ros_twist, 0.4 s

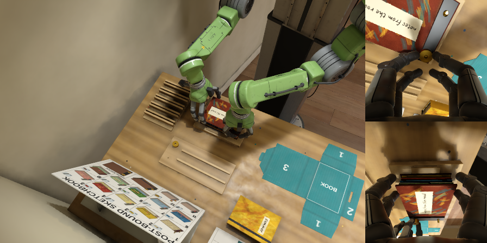R 363 -104 50, -5 23 -97, -98 -22 0, 107, tips 18 -62 147, 18 61 146, -18 63 146, -18 -63 146. L 382 52 70, 0 0 -100, -56 83 0, 21, tips 19 18 147, 18 -19 147, -18 -14 145, -18 14 146. Base. Camera 779 252 1014, -28 -36 -89, -66 75 -9

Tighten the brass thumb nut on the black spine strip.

right_twist: {linear: {x: 0.000, y: 0.000, z: 0.000}, angular: {x: 0.00, y: 0.00, z: 0.00}}
right_gripper: {position: 0.107}
right_thumb: {thumb_x: 0.000, thumb_y: 0.000, thumb_z: 0.000}
right_index: {index_x: 0.000, index_y: 0.000, index_z: 0.000}
right_middle: {middle_x: 0.000, middle_y: -0.003, middle_z: -0.002}
right_ring: {ring_x: 0.000, ring_y: 0.003, ring_z: 0.000}
left_twist: {linear: {x: 0.006, y: -0.021, z: 0.000}, angular: {x: 0.00, y: 0.01, z: -1.17}}
left_gripper: {position: 0.004}
left_thumb: {thumb_x: 0.001, thumb_y: -0.011, thumb_z: -0.004}
left_index: {index_x: 0.000, index_y: 0.016, index_z: -0.007}
left_middle: {middle_x: 0.000, middle_y: 0.017, middle_z: -0.007}
left_ring: {ring_x: 0.000, ring_y: -0.016, ring_z: -0.007}
cmd_vel: {linear: {x: 0.000, y: 0.000}, angular: {z: 0.000}}
